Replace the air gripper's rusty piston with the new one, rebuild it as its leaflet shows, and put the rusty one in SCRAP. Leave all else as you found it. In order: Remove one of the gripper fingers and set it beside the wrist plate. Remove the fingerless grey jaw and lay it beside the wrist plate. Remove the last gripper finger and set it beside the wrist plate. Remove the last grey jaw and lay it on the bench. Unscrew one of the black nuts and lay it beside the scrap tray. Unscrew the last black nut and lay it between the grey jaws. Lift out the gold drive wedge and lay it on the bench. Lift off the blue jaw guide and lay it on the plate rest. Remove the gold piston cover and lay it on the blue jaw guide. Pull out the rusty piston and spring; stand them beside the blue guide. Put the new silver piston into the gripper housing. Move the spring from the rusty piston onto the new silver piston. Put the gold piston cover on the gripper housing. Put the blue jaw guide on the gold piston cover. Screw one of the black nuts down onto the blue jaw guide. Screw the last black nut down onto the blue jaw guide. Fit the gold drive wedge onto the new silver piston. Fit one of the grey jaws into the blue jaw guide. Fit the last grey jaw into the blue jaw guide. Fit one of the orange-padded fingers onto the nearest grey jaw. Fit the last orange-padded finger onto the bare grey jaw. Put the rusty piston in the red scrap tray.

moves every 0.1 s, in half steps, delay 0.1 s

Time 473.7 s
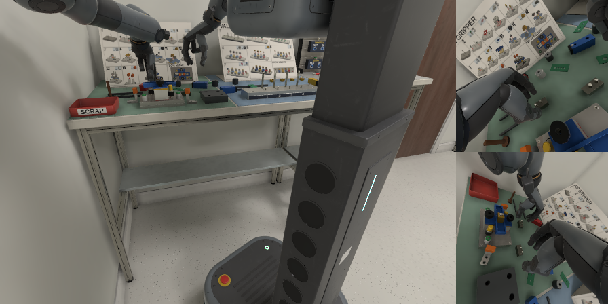C528 R471528481500600500408500539036t517520624i526573625m506573625r487540566e569440500 L426545485500600499527499404031t517477624i526429625m506429624r487459566e422482372

L494516507
hold
L500500500
hold
hold
hold
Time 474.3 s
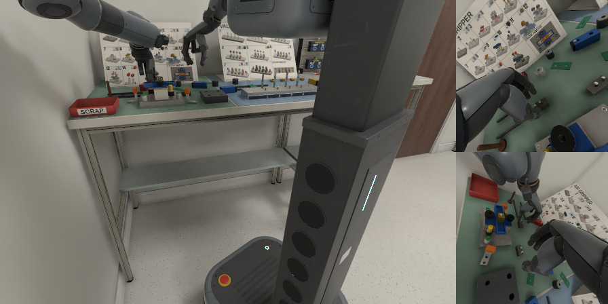C528 R471528481500600500408500539036t517520624i526573625m506573625r487540566e569440500 L425547486500600500527500404031t517477624i526429625m506429624r487459566e423483373

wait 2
L500512500500498500500
L501524502500496500500
L503532501500496500500
L500530500
L499528498
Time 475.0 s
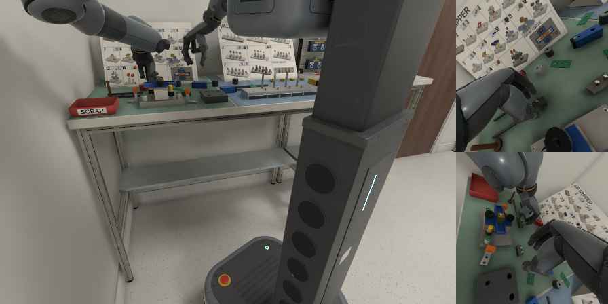C528 R471528481500600500408500539036t517520624i526573625m506573625r487540566e569440500 L425552486500600500529500404031t517477624i526429625m506429624r487459566e424487374

L500520500
L500510500
hold
hold
Lt500497500i500504500m500502500
Lt500491500i499509500m500508500
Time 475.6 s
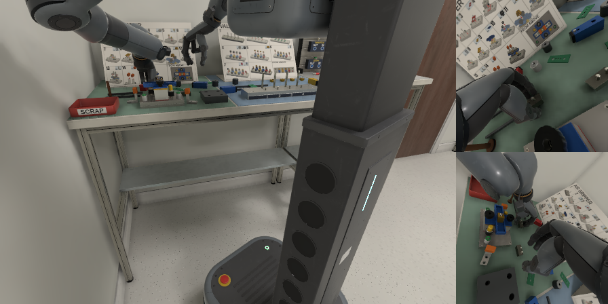C528 R471528481500600500408500539036t517520624i526573625m506573625r487540566e569440500 L425556486500600500529500404031t517477624i526429625m506429624r487459566e425488374

Lt500488500i499512500m500512500
Lt500490500i499507500m500511500
Lt500500499i500502500m500502500
Lt501492497i500505498m500502498
Lt502484494i499509496m500506496r500500497
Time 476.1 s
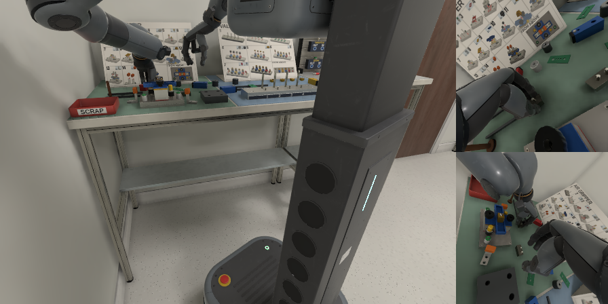C528 R472528481500600500408500539036t517520624i526573625m506573625r487540566e569440500 L425556486500600500529500404016t517470625i525438626m506438626r487459566e425488374

Lt502477493i499511496m500509496
Lt502479493m500509496r500500497
Lr500500497
Li499512496
Lr500500497
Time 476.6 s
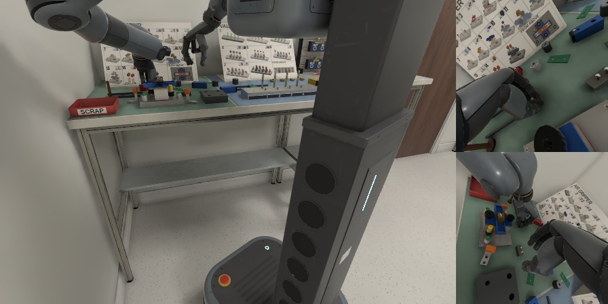C528 R471528481500600500408500539036t517520624i526573625m506573625r487540566e569440500 L425556486500600500529500404014t516468623i525438625m506438624r487459562e425488374

hold
L500498500t503480493r500499497
L500486500
L501468497
L506446482r500499498
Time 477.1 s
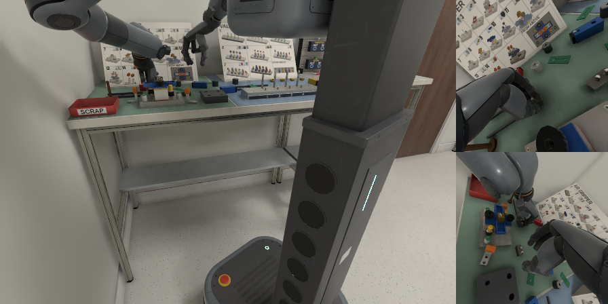C528 R471528481500600500408500539036t517520624i526573625m506573625r487540566e569440500 L425553486500600500529500404014t517468623i525439625m506438624r487458558e424487373

L510426466e478458463
L515412448e476448447
L521410435e478444437
L525434425
L527458419
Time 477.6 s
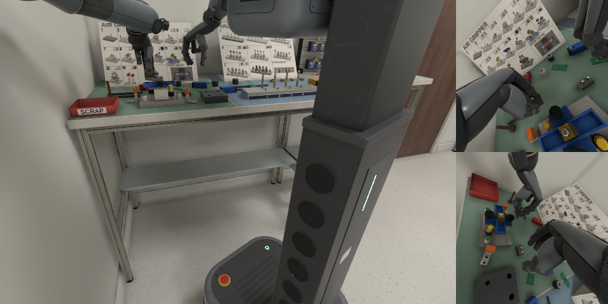C528 R471528481500600500408500539036t517520624i526573625m506573625r487540566e569440500 L429533471499600501529501404013t517468623i525439625m506438624r486458556e419475358

L523484425
L519498440
L513510462
L506516482
hold
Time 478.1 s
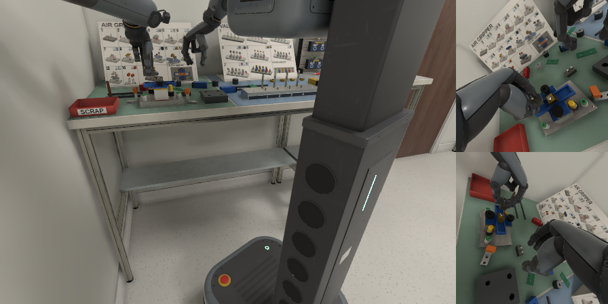C528 R471528481500600500408500539036t517520624i526573625m506573625r487540566e569440500 L433532458500600500529500404013t517468623i525439625m506438624r486458556e419472346

L500504500
hold
hold
L502498499
hold
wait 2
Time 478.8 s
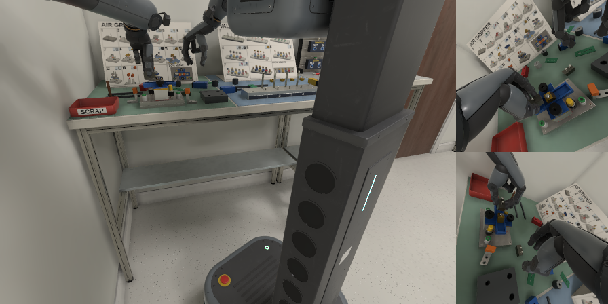C528 R471528481500600500408500539036t517520624i526573625m506573625r487540566e569440500 L434533458500600500529500404013t517468623i525439625m506438624r486458556e419472347

L500502500506502500500
L500506500513504501500
L502510499520506501500
L502510499522506502500
L500512500518506501500
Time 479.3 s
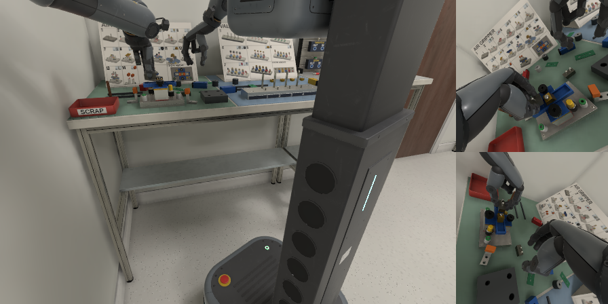C528 R471528481500600500408500539036t517520624i526573625m506573625r487540566e569440500 L434535459500599513525512404013t517468623i525439625m506438624r486458556e421474341

L502514499513504501500
L503512497509502501500
L502510495
L501504493497500499500
L502502495492500497500
